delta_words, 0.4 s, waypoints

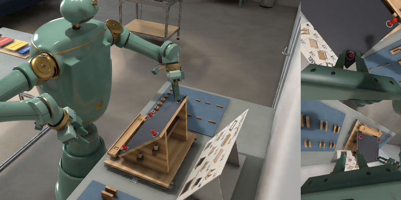R -209 723 818, 44 83 34, -22 -27 94, 32. L 137 783 1170, 17 88 -44, -8 45 89, 29. Base. Camera 1037, 1 56 83, 100 -2 0

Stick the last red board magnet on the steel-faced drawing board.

R right 0 ccw 1 L left 6 up 6 away 3 tipaway 0 B500500500
